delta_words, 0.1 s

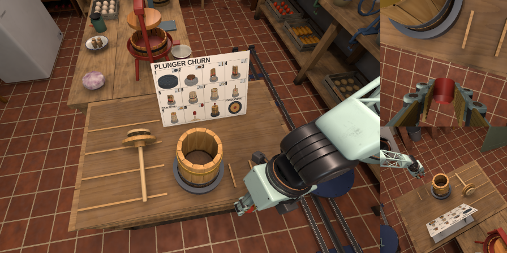R 170 631 68, -13 98 -15, 95 16 26, 35. Camera 1593, -2 86 51, 100 2 0

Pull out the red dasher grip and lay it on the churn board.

R right 30 down 5 away 14 tipnear 7 ccw 3 tipright 6 close 35
